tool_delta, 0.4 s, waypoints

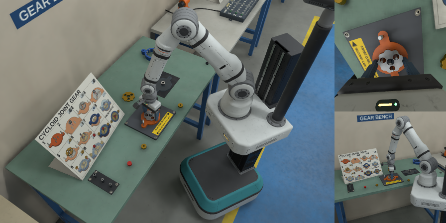R -90 1163 912, 0 100 0, -76 0 65, 72. Base. Camera 1199, 0 78 63, 100 0 0

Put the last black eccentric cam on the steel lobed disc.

R500500502500500500515 B500500500
